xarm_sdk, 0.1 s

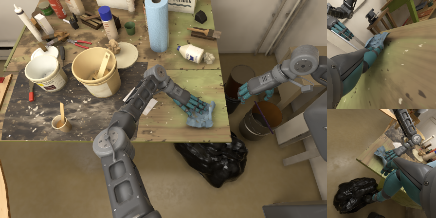R 482 -170 909, -1 -16 -99, 11 98 -16, 73, tips 15 3 124, 21 91 125, 4 91 125, -12 91 122. L 563 97 768, 1 -17 -99, 54 83 -14, 33, tips 56 -104 74, 27 -147 93, 4 -158 96, -18 -147 96. Base. Camera 145 215 1587, 46 -3 -89, -13 -99 -4
right.set_servo_cartesian([481.5, -170.2, 909.3, -170.5, 0.3, 173.7])
right.set_gripper_position(647)
right.move_thumb(15.1, 3.1, 124.3)
right.move_index(20.6, 91.2, 125.2)
right.move_middle(4.3, 91.0, 125.1)
right.move_ring(-12.0, 91.4, 121.8)
left.set_servo_cartesian([563.5, 97.0, 768.2, -171.9, 5.6, 147.5])
left.set_gripper_position(296)
left.move_thumb(55.9, -103.8, 74.4)
left.move_index(26.9, -146.7, 92.6)
left.move_middle(4.4, -157.8, 96.3)
left.move_ring(-18.3, -146.8, 95.6)
base.move(0.0, 0.0, 0.0)

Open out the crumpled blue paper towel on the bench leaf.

right.set_servo_cartesian([481.5, -164.5, 910.3, -170.5, 0.3, 174.0])
right.set_gripper_position(634)
right.move_thumb(15.4, 3.4, 124.3)
right.move_index(20.6, 90.3, 125.2)
right.move_middle(4.2, 90.5, 125.1)
right.move_ring(-12.0, 90.9, 121.8)
left.set_servo_cartesian([553.4, 89.5, 763.1, -173.5, 5.4, 151.9])
left.set_gripper_position(157)
left.move_index(26.9, -140.7, 99.6)
left.move_middle(4.4, -149.8, 106.3)
left.move_ring(-18.3, -147.0, 95.6)
base.move(0.0, 0.1, 0.0)
